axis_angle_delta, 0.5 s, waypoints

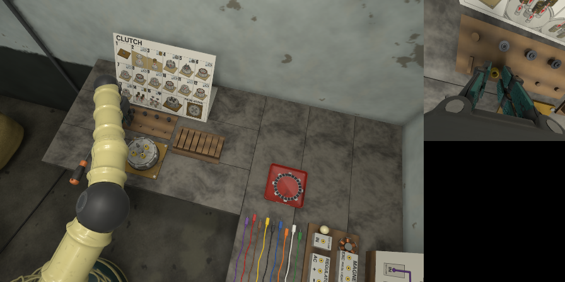R 899 -13 46, 0 0 -100, 17 -99 0, 24. Base. Camera 543 -581 1071, 37 17 -91, 41 -91 0

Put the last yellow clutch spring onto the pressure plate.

position: 0.0 -0.1 -0.8; rotation: 0.36 -0.93 -0.02 0.2; gripper: 0.0
base: 0.0 0.0 0.0
